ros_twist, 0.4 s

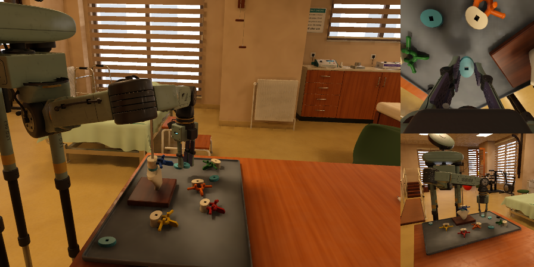R 557 261 72, 0 0 -100, -46 -89 0, 27. Base. Camera 874 -642 501, -26 91 -32, 96 29 2

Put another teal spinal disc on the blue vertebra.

twist: {linear: {x: 0.001, y: -0.021, z: 0.144}, angular: {x: -0.01, y: -0.01, z: -0.34}}
gripper: {position: 0.021}
cmd_vel: {linear: {x: 0.000, y: 0.000}, angular: {z: 0.000}}
